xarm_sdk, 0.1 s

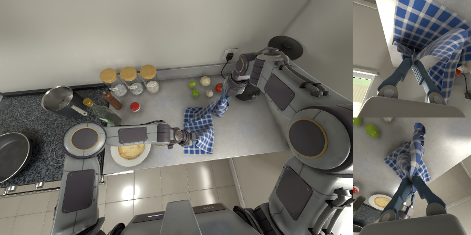R 466 -259 1204, 0 0 -100, -51 -86 0, 2. L 318 -105 1046, 0 -57 -82, 100 0 0, 2. Base. Head -7 69. Camera 216 -7 1655, 36 -4 -93, -12 -99 0
right.set_servo_cartesian([466.3, -258.6, 1203.9, -180.0, -0.1, -30.3])
right.set_gripper_position(28)
left.set_servo_cartesian([318.3, -105.4, 1046.1, -180.0, 34.8, 89.8])
left.set_gripper_position(27)
base.move(0.0, 0.0, 0.0)
head.move(-6.9, 68.8)

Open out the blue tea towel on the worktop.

right.set_servo_cartesian([466.1, -259.6, 1205.2, -179.9, -0.3, -30.1])
right.set_gripper_position(52)
left.set_servo_cartesian([318.9, -104.6, 1048.3, -180.4, 34.3, 89.1])
left.set_gripper_position(53)
base.move(-0.1, 0.0, 0.0)
